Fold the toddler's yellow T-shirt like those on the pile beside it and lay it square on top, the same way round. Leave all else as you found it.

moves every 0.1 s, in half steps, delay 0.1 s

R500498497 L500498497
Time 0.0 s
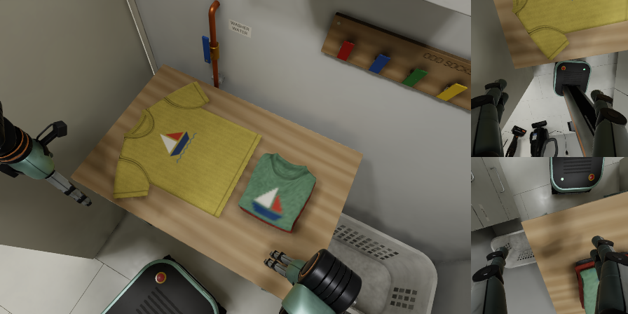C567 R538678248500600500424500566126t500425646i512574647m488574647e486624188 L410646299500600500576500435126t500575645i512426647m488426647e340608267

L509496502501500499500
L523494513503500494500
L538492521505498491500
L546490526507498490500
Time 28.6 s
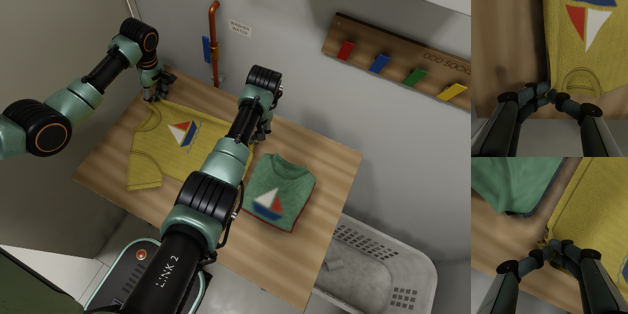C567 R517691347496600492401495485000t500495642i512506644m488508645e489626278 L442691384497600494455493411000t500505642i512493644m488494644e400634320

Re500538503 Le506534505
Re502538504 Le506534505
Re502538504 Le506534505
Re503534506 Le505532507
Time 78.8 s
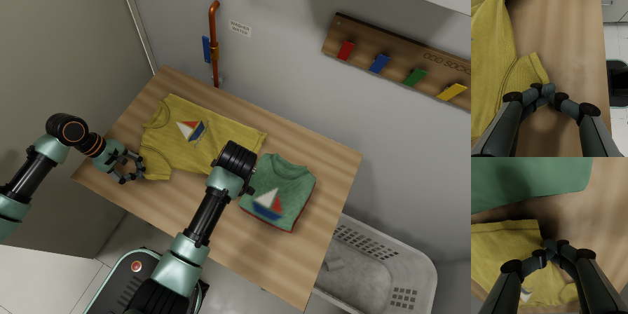C567 R493695314483598514444503417000t500500641i512501644m488504646e467639234 L433697320545588486452510413000t500503642i512501642m488492645e369644258

R497500494503500500500t500489504i500510503m500506501 Lt500511503i500486504m500495501
R497498494503502500500t500483504i500513502m500512501 Lt500514504i500485504m500493502
R498498493t500488504i500509502m500509502 L498498496t500513504i500489503m500492501
R498498496500502500500t500490502i500509501m500509501 Lt500509502i500492502m500493501
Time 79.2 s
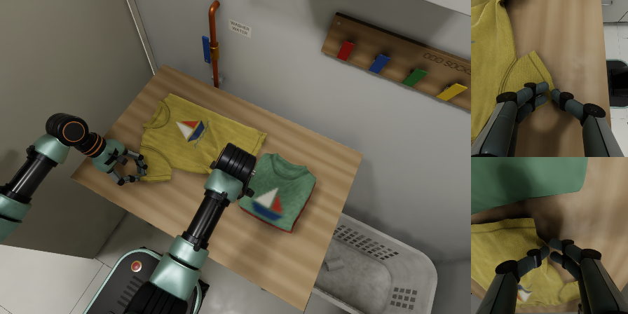C567 R493695313483597516444504418008t500486645i512512646m488512646e467640233 L433697320545588486452510413011t500515645i512487646m488486647e369644258

R498500496 Li500495501
R498498496500502500500t500494500i500506500m500507500 Lt500504499i500494500m500496500
R497498494t500497500m500504500 L499498499t500502500m500497500
R497498494500504500500t500495500i500505500m500505500 Lt500504500i500495500m500496500
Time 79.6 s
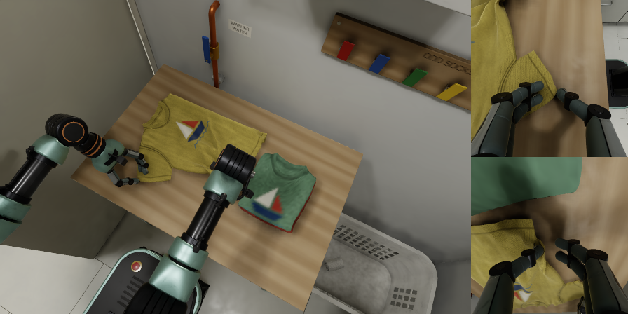C567 R493695313484597516443504418021t500480646i512518646m488518647e466640232 L433697320545588486452510413022t500520645i512482646m488481647e369644258

R498496496m500504500 L499494499i500496500m500496500
R503480500t500494500i500506500m500506500 L499482501t500505500i500494500m500494500
R504464504500502500500t500497500i500504500m500504500 L500468506i500496500m500496500
R506456505t500494500i500506500m500506500 L500460508t500506500i500494500m500494500
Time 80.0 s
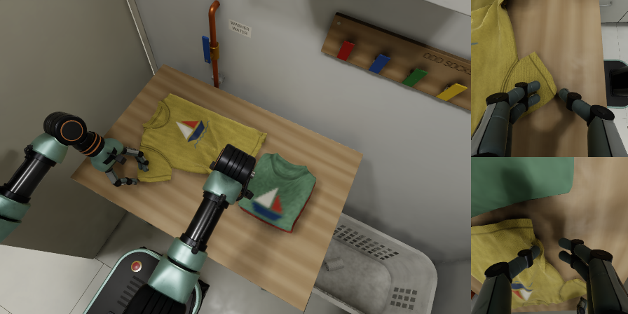C567 R493691313484597516441504419031t500475646i512523646m488524647e466640232 L432694321545588486452510413032t500525646i512476646m488476647e369644259

R507456507500502500500t500497500i500504500m500504500 L501458514t500503500i500497500m500497500
R512462511499502499500t500495500i500505500m500505500 L501460534502498507500t500504500i500496500m500496500
R518466516498502496500 L504464555503496514500t500503500i500497500m500497500
R519472518497502494500t500497500i500503500m500503500 L507466569505494518500t500503500i500497500m500497500
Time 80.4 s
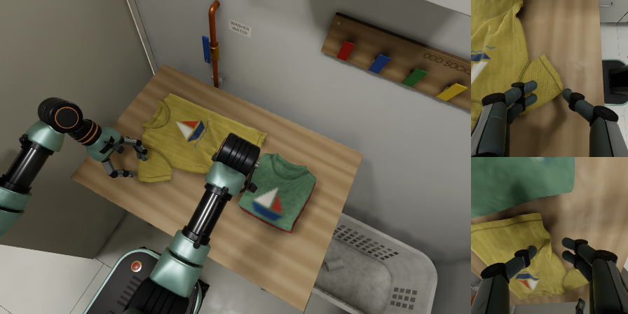C567 R496684315485598516440504420041t500470646i512529646m488529647e468639236 L433686328541590487453509412041t500529646i512472647m488472647e372644265

R519472518t500497500i500503500m500503500 L506466571505494518500t500503500i500497500m500497500
R519470518497502497500 L507462572507494520500i500497500m500497500
R519470518496502496500t500497500i500503500m500503500 L504462569507496520500t500503500i500497500m500497500
R519472518 L506464568507496520500
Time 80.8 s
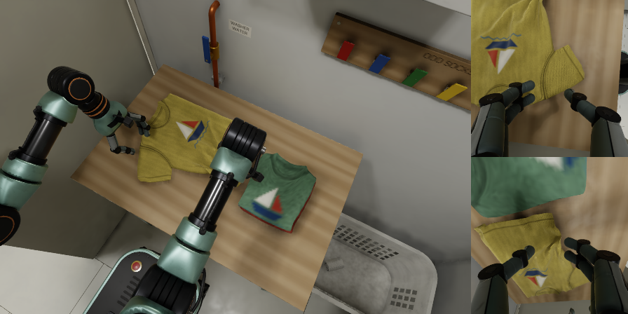C567 R500678319488598513439503421047t500468646i512531646m488531647e471636241 L434679343529595492455507411047t500532646i512469647m488469647e380641279

R518472516498500496500 L504466566505496518500
R512482511 L505478542503496511500
L501490514
hold
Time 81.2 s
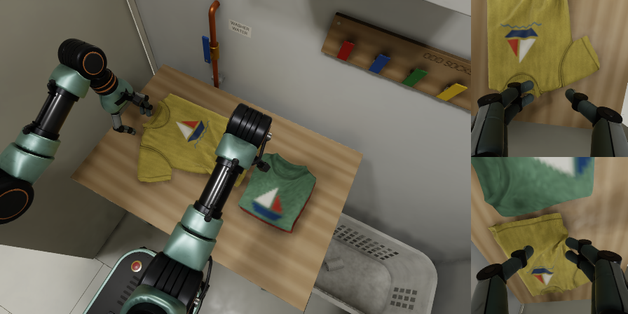C567 R503675322490599512439504421049t500466646i512533646m488533647e473634245 L435675353521598495457505410049t500534646i512468647m488468647e385637288

hold
hold
hold
L501500499
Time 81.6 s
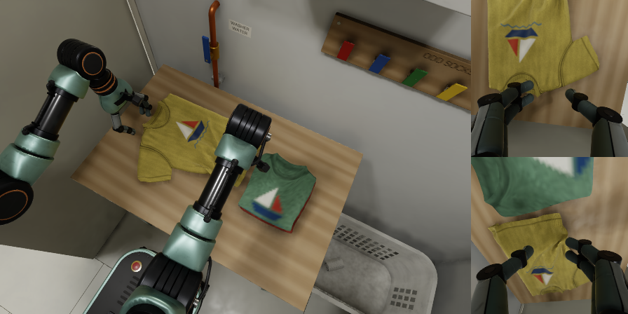C567 R503675322490599513439504421049t500466646i512533646m488533647e473634245 L435674352521598495457505410049t500534646i512468647m488468647e385637287

L501500499
hold
hold
R501518496494500495500t500496500i500504500m500504500 L500526497502500504500t500499500i500501500m500501500
R504540496488498492500 L501556499500500508500t500494499i500504499m500504499
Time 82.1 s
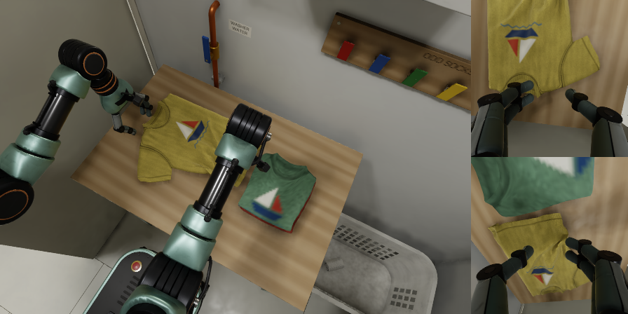C567 R503675322490599512439504421049t500466646i512533646m488533647e473634245 L435675352521598496457505410049t500534646i512468647m488468647e385637287

R504552496485496489500t500489500i500511500m500511500 L503572497500500511500t500496500i500503500m500503500
R504552496487496491500m500509500 L503566500500500511500t500491498i500507499m500507499
R501552496491496492500 L501554499502500510500t500500501i500501500m500501500
R500552497495494493500 L501542499505500507500t500501500
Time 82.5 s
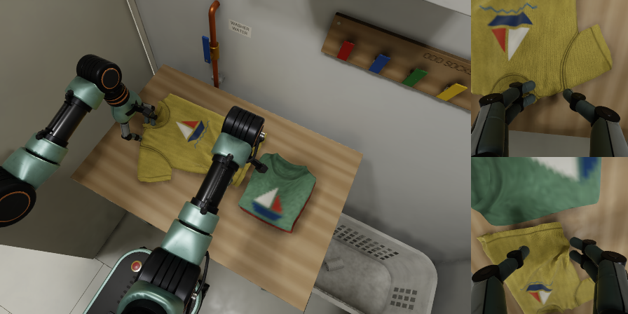C567 R504686321496600502441500419069t500456646i512542647m488542647e472633247 L436689352513599495456501410038t500527645i512472646m488472646e387636286

R498554496497494494500 L500536497505500507500i500498501
R500550497498496496500 L500532497503500506500
R500536497 L499524499t500501500
R500518500 L499514499
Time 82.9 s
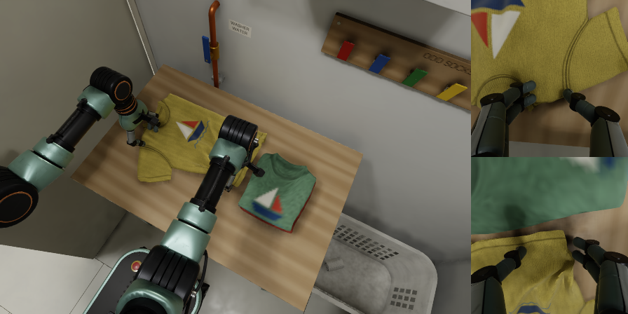C567 R504697320500600500444500417072t500455646i512544646m488544647e472632248 L436697352509600497456501410041t500530645i512471647m488471646e389636286

R499508499 L499508499
R499506499 L499506499
L499504499
hold
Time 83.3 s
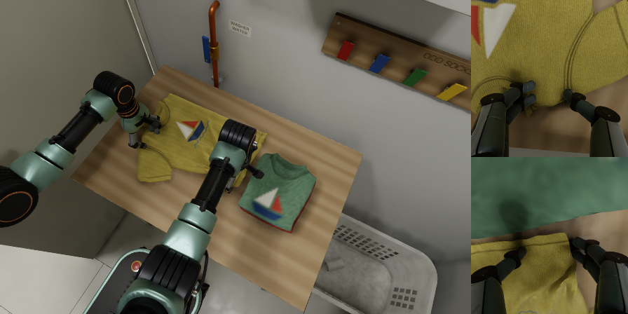C567 R504699321500600500444500417071t500455646i512544646m488544647e473632248 L436699352509600498456502410042t500530645i512471647m488471646e388636286

hold
Rt500501500i500499500 Li500501499
R500502500t500506500i500495500m500495500 Lt500496499i500504499m500503500
Rt500514498i500489499m500489499 L500502500t500490498i500508498m500507499
R500502500t500522496i500483498m500483498 Lt500484495i500512497m500512497
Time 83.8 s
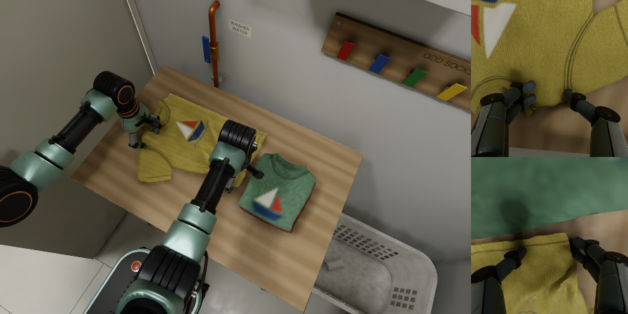C567 R504699321501600501444501417067t500457645i512541646m488542647e473632248 L436699352509600498456502410039t500529645i512473646m488472646e388636286

R500502500t500524495i500482497m500481497 Lt500482494i500514496m500514496
Rt500516497i500487498m500487498 L500500500t500489497i500509498m500510498
R500500500t500503500i500497500m500497500 Lt500498501i500504501m500504501
R500498500t500492503i500505502m500505502 Lt500503503i500500502m500500502
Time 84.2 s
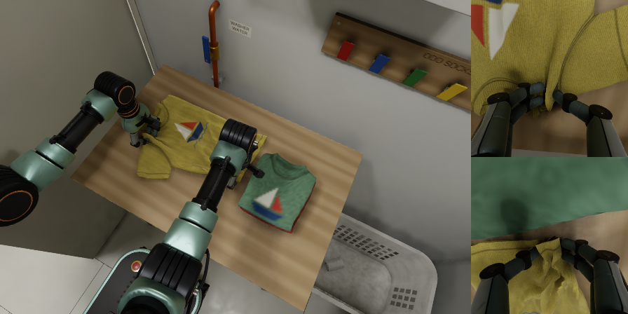C567 R505700321500600500444500417026t500481641i512523644m488523644e473632248 L436700353509600498456502410009t500511640i512486643m488485643e388636287

R500498500t500482504i500513502m500513502 Lt500506503i500497502m500497502
R500498500t500488504i500507502m500506502 L500498500t500509503i500493502m500493502
R501500501t500485503i500507501m500507501 Lt500511503i500491502m500491502
R501502501i500502501m500502501 L501500501i500493501
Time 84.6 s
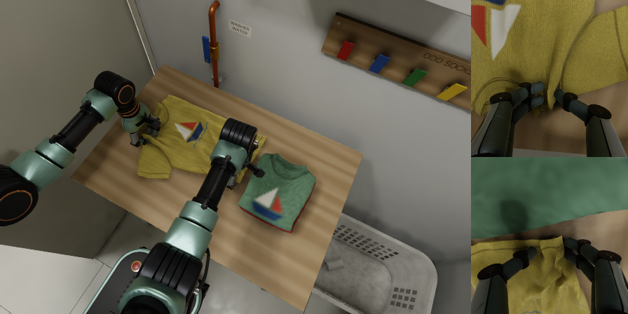C567 R505699322500600500444500417047t500469645i512533646m488533647e474631249 L436699353509600498456502410019t500518644i512482646m488482645e389635287

R501502501t500490501m500502500 Lt500507502m500494502
R501504501t500495501i500499500m500499500 L500502500i500499500
R501504501t500503500i500497499m500497499
Rt500512498i500492498m500492498 Lt500502500i500499500m500499500
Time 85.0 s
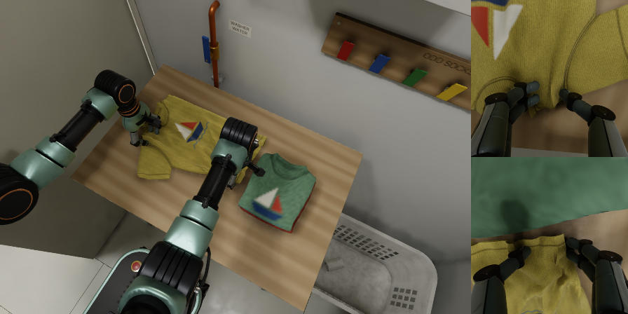C567 R505699323500600501444501417055t500462646i512534647m488534647e474631249 L436699353509600498456502410031t500524645i512477646m488477647e389635288

R500504500t500522495i500485497m500485497 L500504500t500495499i500504499m500504499
R500504500t500530490i500479494m500478494 Lt500488497i500508498m500509498
R500502500t500522493i500483496m500483496 Lt500481493i500514496m500514496
Rt500510497i500491498m500490498 Lt500480492i500516495m500516495
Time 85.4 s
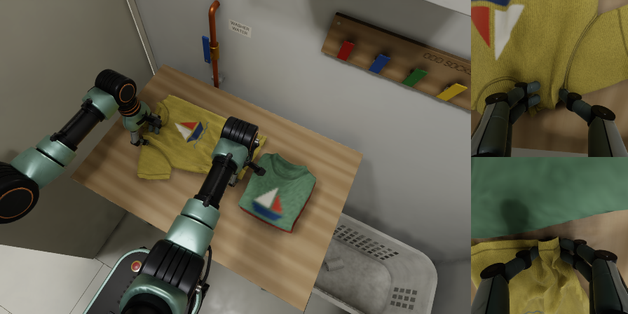C567 R506700323500600500444500417007t500490638i512514642m488514642e475631250 L437699354509600498456502410014t500514643i512483644m488484645e389635288

R501496501t500497503i500501502m500501502 L500500497t500488496i500510497m500510497
Rt500488506i500509504m500509504 Lt500497500i500504500m500504500
R500498500t500481506i500514504m500514504 L500498500t500501502i500500501m500500501
R500500500t500486505i500510503m500510503 Lt500507503i500496502m500496502
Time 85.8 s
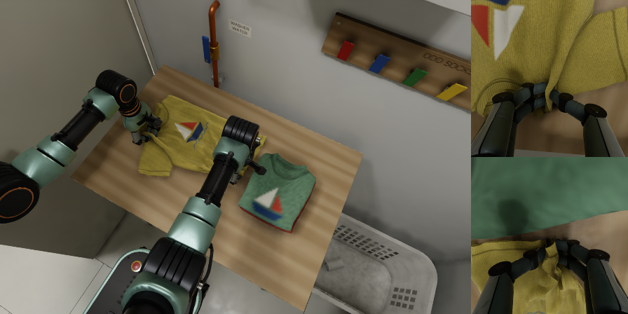C567 R506699323500600500444500417015t500485642i512517644m488517645e475630251 L437700354509600498456502410002t500508641i512489644m488490644e389635288

R500500503t500488503i500507501m500507501 L500500500t500511505i500493503m500492503
Rt500492503i500501501m500502501 Lt500510504
R501502501t500493502 L501500501t500509503m500492503
Rt500494502 Lt500507502m500494502
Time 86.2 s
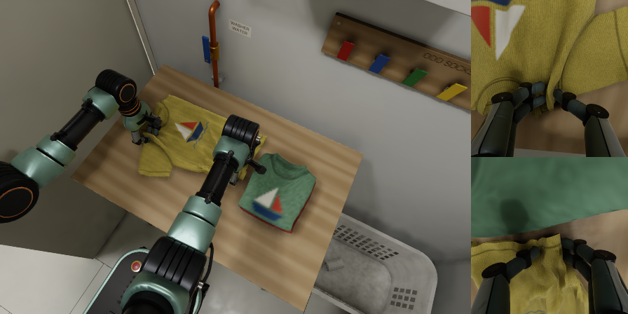C567 R506699324500600500444500417034t500474645i512525647m488526647e475629251 L437699354509600498456502410016t500517645i512483647m488484646e389635288

R500504500m500499500 Lt500507502m500494502
Rt500495502
hold
hold
Lt500503501
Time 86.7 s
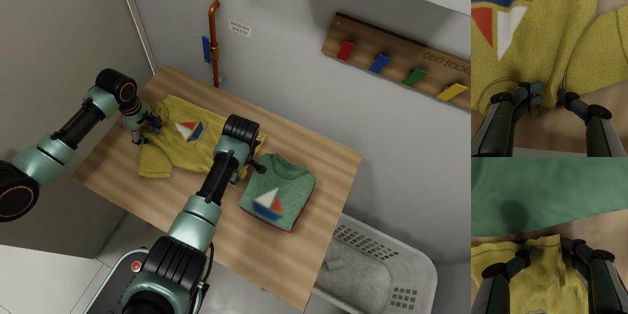C567 R506699324500600501444501417035t500473646i512525647m488525647e475629251 L437699354509600498456502410022t500520646i512482647m488481647e389634289

R500506500496500502500
R500506500493500505500t500497501 Lt500502501
R500506497492500506500
R500508497492498506500 Lm500498501
R500508497492498506500t500500501i500499500m500499500 Lt500497499i500502499m500502499
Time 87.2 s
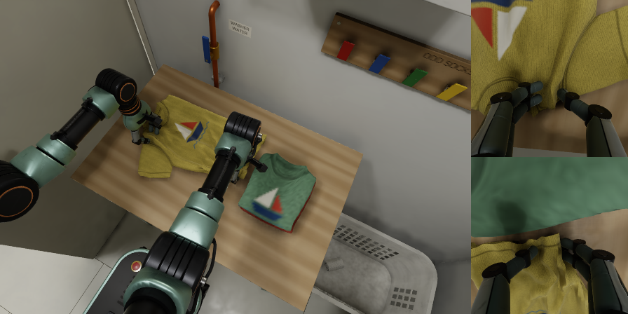C567 R506699325498600497444497417034t500473646i512525647m488525647e478627254 L437699354509600498456502410022t500520646i512482647m488481647e389634289

R498508496493500505500 L499506499t500493497i500505498m500505498
Rt500503499i500497499m500496499 L500506500t500488496i500509497m500509497
R497510494t500510497i500492498m500491498 Lt500484494i500512496m500512496
R497510494496500502500t500517494i500486496m500486496 L500502500t500481491i500515494m500515494
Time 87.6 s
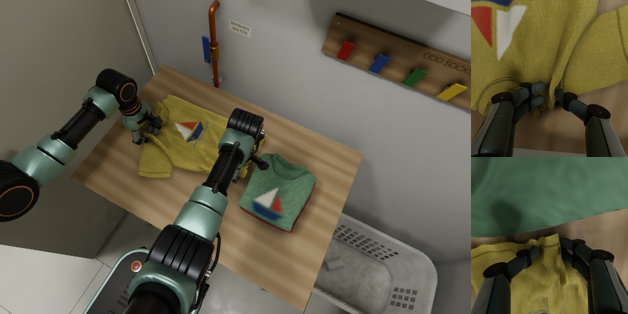C567 R507699325497600495444494417030t500476645i512523646m488523647e479626255 L437700355509600498456502410008t500512643i512488645m488487644e389634289

Rt500519493i500485495m500485495 Lt500487494i500511496m500511496
Rt500517494i500486495m500486495 L500498500t500489495i500509497m500509498
R498500496499500501500t500507498i500493498m500492498 Lt500491497i500508498m500507499
Rt500503500i500496500m500496500 L500500500t500490496i500509497m500508498
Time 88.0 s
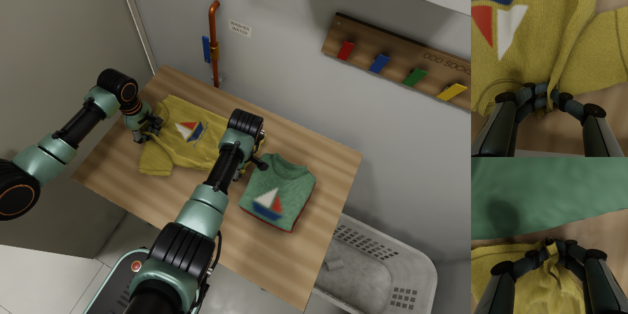C567 R506700325496600493444492418000t500493640i512510642m488510643e479625256 L437700355509600498456502410001t500509642i512491644m488491644e389634289

R500498500499500501500t500497502i500501502m500501501 L500500500
R500498500t500492504i500506503m500505502
Rt500490505i500507503m500507503 L500500500t500490496i500508497m500507498
R500500497499500501500i500505502 L501500501t500486493i500512495m500510496
